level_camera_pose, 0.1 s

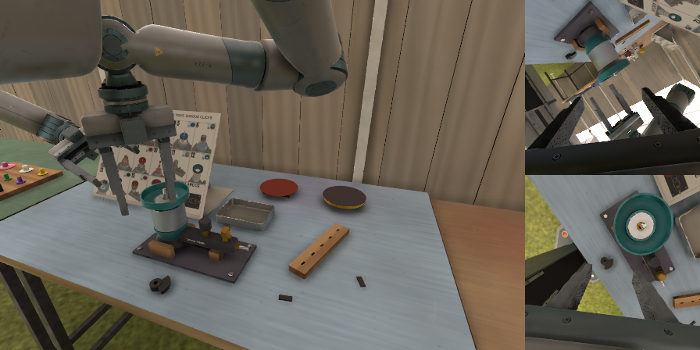R -215 251 441, 0 100 0, 87 0 49, 72. L -353 242 602, 82 19 -53, 56 -42 72, 103. Base. Camera 431, -1 42 91, 100 2 0
R446563360500600500587500549072 L412560400582519447556458572103 B500500500

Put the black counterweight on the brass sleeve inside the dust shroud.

R447567356500600500596500529062
